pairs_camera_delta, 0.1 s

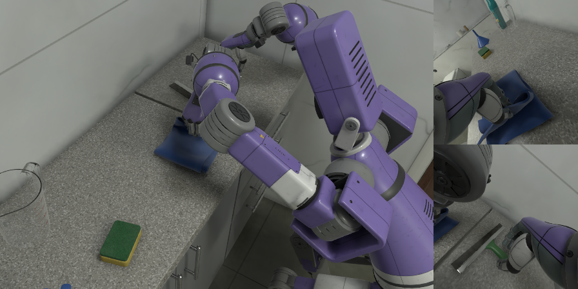R 41 -232 1268, -8 72 69, -88 -37 28, 31, tips 15 24 124, 21 70 125, 4 70 125, -12 70 122. L -67 -42 1193, -4 64 77, 44 -68 59, 0, tips 15 -34 124, 22 -48 125, 4 -48 126, -13 -47 122. Camera 847, 8 -72 -69

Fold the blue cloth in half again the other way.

R: position x=+0 y=+0 z=+0 grip=+1 thumb thumb_x=+0 thumb_y=+0 thumb_z=+0 index index_x=+0 index_y=+0 index_z=+0 middle middle_x=+0 middle_y=+0 middle_z=+0 ring ring_x=+0 ring_y=+0 ring_z=+0 | L: position x=-1 y=-1 z=-5 rotation rx=+0.0 ry=+0.2 rz=+0.2 thumb thumb_x=+6 thumb_y=-45 thumb_z=-25 index index_x=-4 index_y=+27 index_z=-15 middle middle_x=+2 middle_y=+14 middle_z=-9 ring ring_x=+0 ring_y=+0 ring_z=+0
